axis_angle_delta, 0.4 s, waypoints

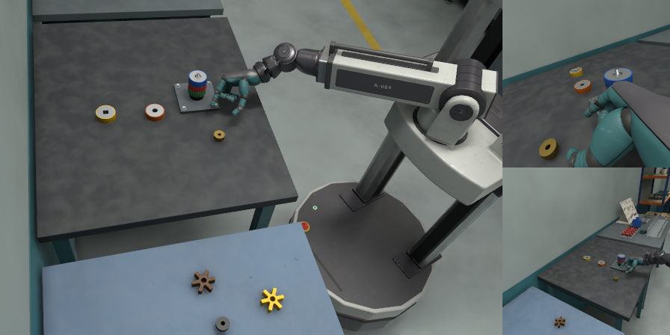R 536 -377 56, 64 45 -62, 58 -81 1, 31, tips 15 12 122, 15 81 123, 6 36 87, -8 31 79, -18 32 70. Base. Camera 1112 387 1015, -43 -44 -78, -83 54 15

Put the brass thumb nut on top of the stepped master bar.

position: 2.5 4.0 -1.2; rotation: -0.26 0.38 0.89 6.8; gripper: 2.7; thumb: 0.0 0.2 0.0; index: 0.0 -0.3 0.0; middle: 0.0 0.0 -0.1; ring: 0.0 -0.1 -0.1; little: 0.0 0.0 0.0
